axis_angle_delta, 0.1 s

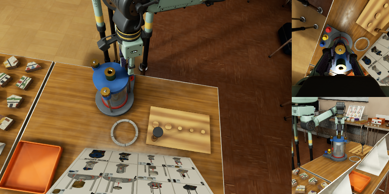R 549 85 986, 1 -1 -100, 89 45 0, 27. Base. Camera 883 134 1457, -43 4 -90, -8 99 8

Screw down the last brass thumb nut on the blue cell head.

position: -0.2 0.1 0.0; rotation: 0.03 0.00 -1.00 27.5; gripper: 1.8
base: 0.0 0.0 0.0
